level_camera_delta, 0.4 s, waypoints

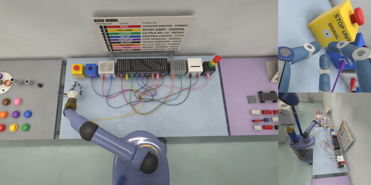R -471 1184 377, -7 45 89, 86 -43 28, 14, tips 0 -16 147, 13 7 147, -13 7 146. Base. Camera 1264, 0 97 26, 100 0 0

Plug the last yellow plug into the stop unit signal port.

R510490406495446496517t500492500i508504500m493504500 B500500500
